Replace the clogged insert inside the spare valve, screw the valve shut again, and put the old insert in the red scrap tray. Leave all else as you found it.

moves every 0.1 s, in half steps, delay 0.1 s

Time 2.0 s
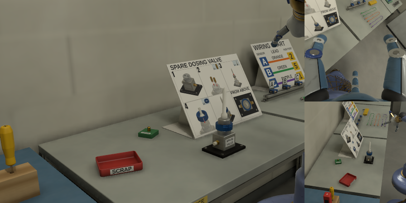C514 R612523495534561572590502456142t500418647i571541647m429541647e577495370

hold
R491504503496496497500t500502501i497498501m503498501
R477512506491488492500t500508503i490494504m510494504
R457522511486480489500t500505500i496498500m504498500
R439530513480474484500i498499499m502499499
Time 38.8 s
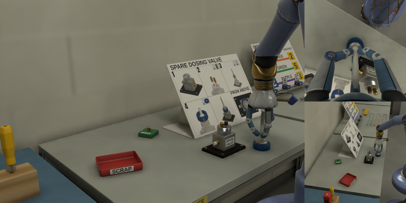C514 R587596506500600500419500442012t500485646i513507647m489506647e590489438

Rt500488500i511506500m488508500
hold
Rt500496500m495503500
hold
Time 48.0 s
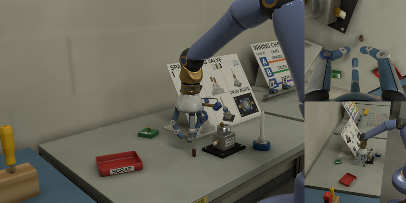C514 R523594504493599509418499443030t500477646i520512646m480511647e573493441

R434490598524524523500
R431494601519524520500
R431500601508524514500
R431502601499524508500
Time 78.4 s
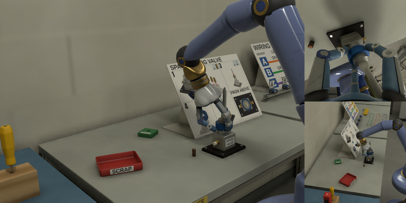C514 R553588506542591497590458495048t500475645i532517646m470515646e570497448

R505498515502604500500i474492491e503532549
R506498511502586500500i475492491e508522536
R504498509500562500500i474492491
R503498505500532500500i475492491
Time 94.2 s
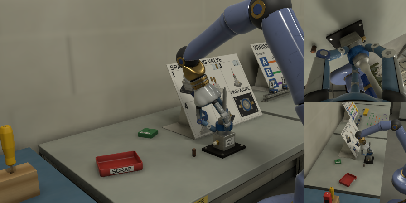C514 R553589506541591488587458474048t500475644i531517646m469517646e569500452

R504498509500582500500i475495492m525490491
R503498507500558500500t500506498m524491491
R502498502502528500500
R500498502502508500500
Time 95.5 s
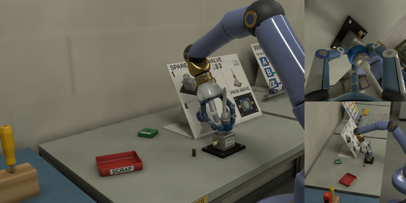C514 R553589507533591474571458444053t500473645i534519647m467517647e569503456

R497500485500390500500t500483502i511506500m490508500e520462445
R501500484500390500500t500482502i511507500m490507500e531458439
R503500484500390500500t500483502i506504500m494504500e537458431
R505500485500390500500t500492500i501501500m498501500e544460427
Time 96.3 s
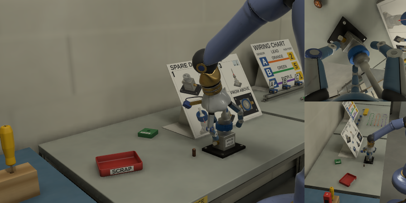C514 R554588503524590535551457575084t500450646i543525647m457525647e582487428

R513500498498410500500
R510500500498418500500
R510498502500426502500
R509498504500430502500
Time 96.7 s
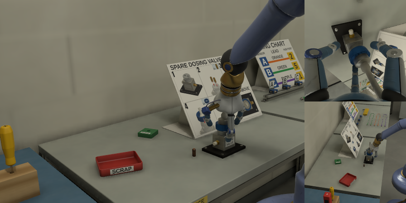C514 R555589503497591542492458590084t500450646i543525647m457525647e588485417

R509500506500432500500
R507500505500428500500
R507498505500424500500
R504498509500418502500
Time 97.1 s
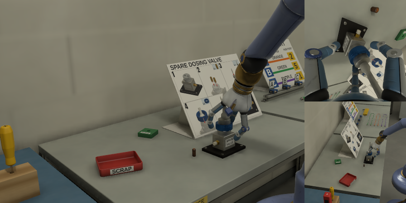C514 R557589503477591535448458574084t500450646i543525647m457525647e590485417

R504500513500406502500
R503500515500394500500
R503498515500388500500
R500500514500388502500e510530593
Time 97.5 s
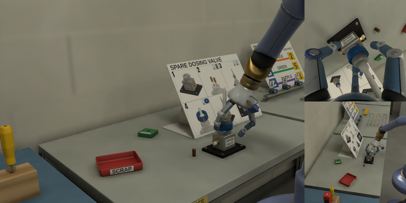C514 R558588505460591512413458525084t500450646i543525647m457525647e590487429

R497500516500390502500
R495500515500398500500t500504500i497498499m503498500
R494500511500418500500t500510500i492495499m508495500
R495500505500444500500t500512500i490494500m510494500
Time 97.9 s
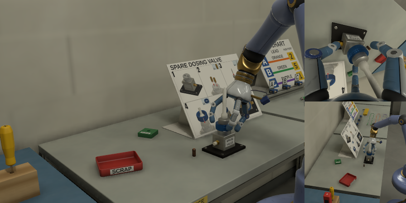C514 R558588507464591479422458454083t500451646i543525647m457525647e591494448

R498500502500472500500t500512500i490494500m511494500
Rt500512500i490494500m511494500
Rt500512500i489494500m511494500
Rt500512500i500501500m500501500
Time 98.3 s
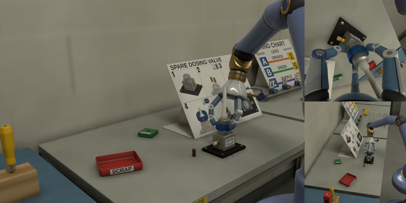C514 R557588508471591470437458435057t500465647i533518647m468518647e590497454

Rt500503498i492496497m508496497
R500502500t500509495i480489492m521489491
R500502500500504500500t500517490i468482484m532481483
R502502498500522500500t500520490i466482483m534482483
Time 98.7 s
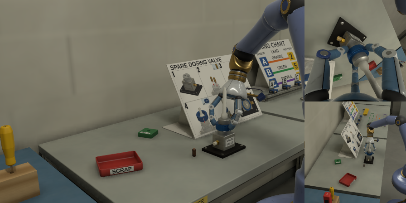C514 R557588508471591470436458435051t500472646i532518647m468518647e590497454

R507500497500544500500m533483484
R508500491500574500500
R508500489500596498500i467484484
R507500485500604498500m532484485
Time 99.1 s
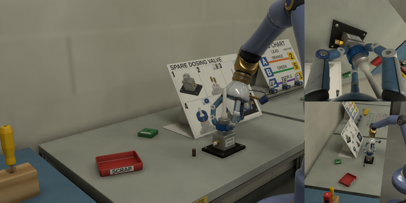C514 R557589507462590480420457459048t500474644i531516646m470515646e591494448

R505500485500604498500
R503500484500594498500
R500500486498582498500t500518492i467485484m533485484
R499500486498574498500
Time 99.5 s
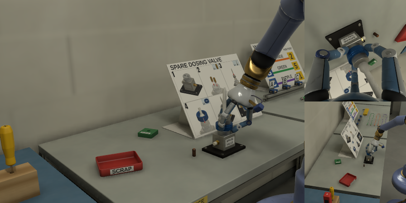C514 R557589505459590512413457523047t500474644i531516645m469515646e591487430

R498500487498568498500
R496500487498566498500
R496500489498566498500i467484484m534486484
R496500489498564500500
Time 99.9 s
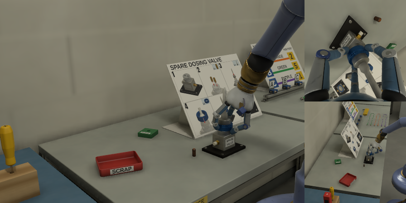C514 R557589504470590531436457564047t500475644i531517646m469515646e590485420

R494500489498566500500
R492500490498566498500
R492500490498566498500
R491498492500566500500
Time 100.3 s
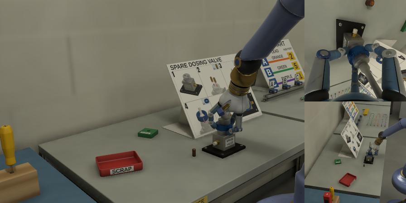C514 R556589504488590541473457586047t500476644i531517646m469516646e589485417

R491498494500566500500
R491498496500566500500
R491498496500566500500t500515493i466485484m535486483
R490498498500566500500
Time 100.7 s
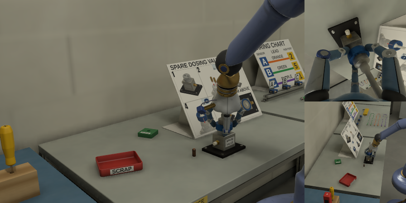C514 R555589503508590542517457589047t500476644i531517646m470516646e586485421

R490498500498566500500
R489496502498566500500
R489496502500566500500
R489498504500566500500
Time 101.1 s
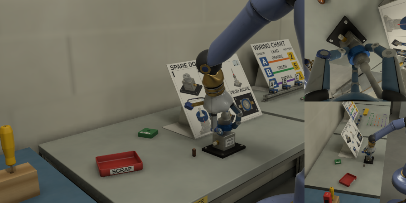C514 R554589504527591533556458571047t500476644i532516646m470516646e580488430

R491496504500564500500i465487484e477522549
R491496506500566500500
R493496507500566500500
R495496507500564500500t500514493i464486483m535487483
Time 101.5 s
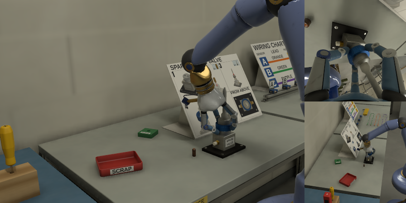C514 R553589505539590517583457536047t500476644i532516646m470516646e574492440

R494496509500566502500i465487484
R496496509502566502500
R496496509502566500500i464487483
R498496510500566500500
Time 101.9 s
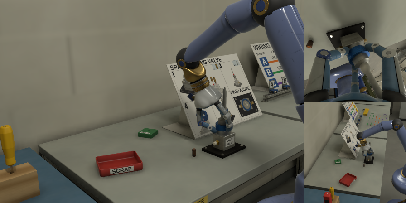C514 R553589506542591499591458498047t500476644i532516646m470516646e570497448

R500496510500566500500
R500494510500566500500
R502494511502568500500t500513494i463490484m534484483e507518530
R503494509502568502500i462494484m533481482e513514527
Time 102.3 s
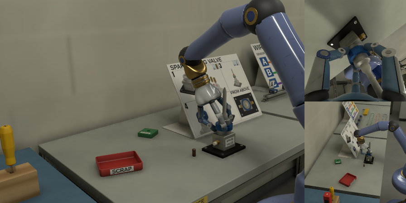C514 R553589507537590478577457452047t500476644i532512645m471521647e568502455

R503494507500564502500i463499486m532477481
R499494506500548502500i464502487m531474481
R498500498500488500500i464505488m531471481
Ri464507488m530469480
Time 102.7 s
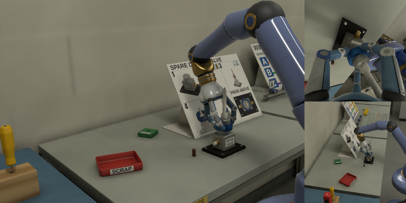C514 R554590508525591466551458425046t500476644i530506643m471526647e570505459

hold
Ri464506487
hold
R498500500500500500500t500512495i465507488m532472480
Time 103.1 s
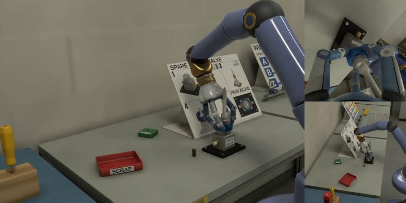C514 R555590508530590469560457432045t500476644i528509643m468522647e569504458

hold
hold
Ri467507488m533472480
Rt500510496i473500491m530478485
R496498497502504500500t500504499i490499498m511490497
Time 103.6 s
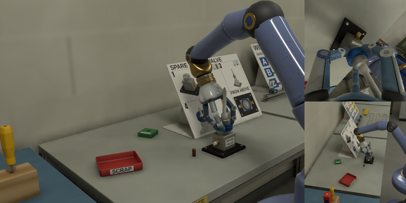C514 R555590508530590469561457434045t500476644i527510643m467521647e569505459

R494498497502506500500t500499500i500500501m500500501
R494498497502506502500t500499500i500501500m499500500
Rt500499500i500503500m498500500
Rt500498499i500503499m498500499
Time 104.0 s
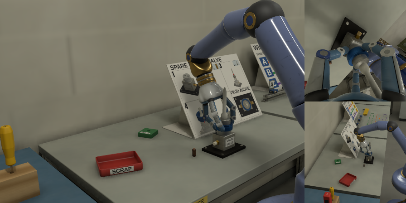C514 R554589508529591469560458432050t500474645i531509644m466523648e569504458

Rt500493500i502505500m495502499
R498500498t500484501i509510501m491504499
Rt500480502i515514502m489505499
Rt500484502i514515502m493503500
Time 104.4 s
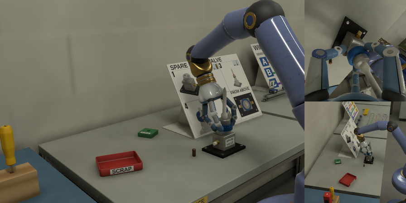C514 R554590508528591469559458432066t500464645i536516645m460525647e569504458

Rt500491501i506508501m497500500
Ri499502500m501498500
R500496500i497499500m502498500
R500480500500496500500t500499500
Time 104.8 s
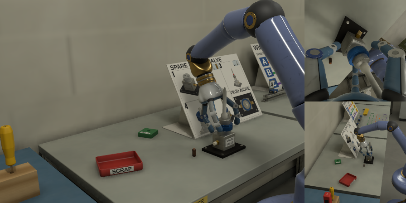C514 R554589508528591469559458431085t500451647i544526646m455526647e569504458

R498460498500492500500
R496432497500486500500
R496408497500480500500
R497392495500478500500
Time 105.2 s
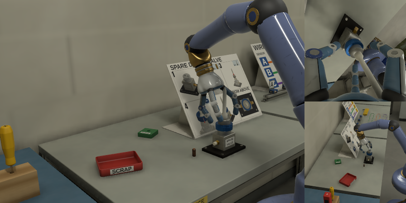C514 R553578507530591472565458436083t500451647i543525646m457525647e570502455

R495386495500476502500t500502500i498499500m502499500
R486392489505472507500t500503500i497498500m503498500
R475412479514468515500t500509499i489493499m511494499
R458454464527468529500t500504500i497498500m503498500
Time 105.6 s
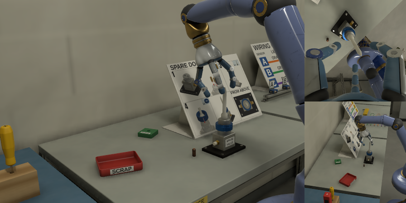C514 R551555506531593481578464449079t500453647i541524646m458524647e571497448

R441498453537468545500t500506500i495497500m505497500
R434528448542468550500t500509500i494497500m506496500
R438546450542470550500t500512500i490494500m510494500
R450562461533476541500t500512500i490494500m511494500
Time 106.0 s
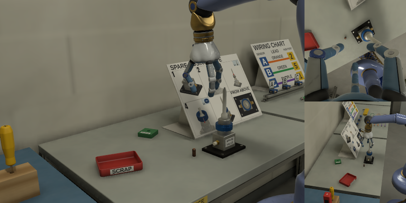C514 R538556497502599512594503466062t500462646i534520646m466519647e581487426

R466576472523484531500t500510500i490494500m510495500
R480592486513490519500t500505499i494497499m507496498
R491602494t500501500i500500501m501499500
R498604500t500502500i497499500m503498500
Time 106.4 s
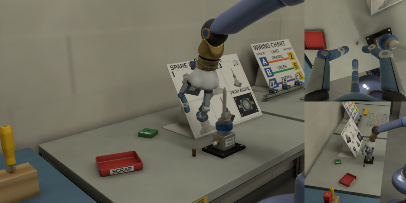C514 R530573492482595526595524478038t500473646i523514646m477513646e588485415

R500600498502500502500t500505499i494496498m506497498
R500580498t500500501i499499500m501500500
R502560500t500502499i497498499m504498499
R502534500t500509496i488493495m512493495
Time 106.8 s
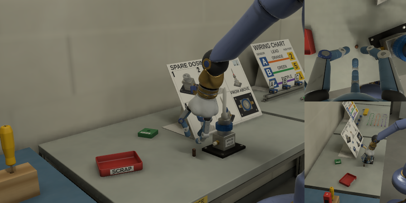C514 R530592492481595527594525479032t500475646i521512645m480512645e583486422

Rt500501500i500500501m500500501
Rt500506498i493496497m506496497
Rt500495503i506504503m493504503
R500502500t500498502i503502502m496502502
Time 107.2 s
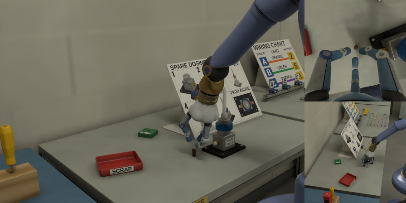C514 R530595492481594527594525479021t500480644i516509644m485509644e582486424

R497514504t500498502i502501502m498501502
R497526506498498500500t500500501i501501502m499501502
R497528508t500502499i498499499m502499499
R497526508500498500500t500501500i501500500m499501500
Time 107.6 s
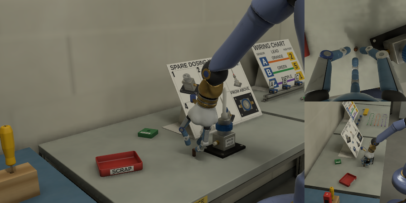C514 R530599493481595526595525479027t500478647i518511647m481511646e580487427

R495524507t500499500
R495522505t500499501m499501501e494506523
R497514504
R500504502500500500500
